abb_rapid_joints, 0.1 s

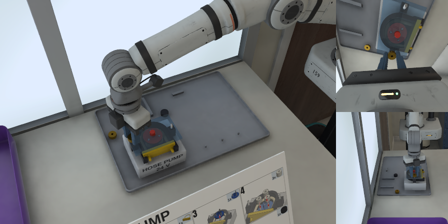R joints 2 65 42 0 73 159, 803 -24 108, 0 0 -100, -32 95 0, 22. Torso joints 480. Camera 926 492 794, -26 -60 -75, -91 41 -1
MoveAbsJ [1.8,65.1,41.9,0.0,73.1,159.2], vmax, fine, tool0;
g_MoveTo 22.4;
Set_torso [480.0];

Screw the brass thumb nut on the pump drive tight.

MoveAbsJ [1.8,65.2,41.6,0.0,73.3,168.0], vmax, fine, tool0;
g_MoveTo 33.4;
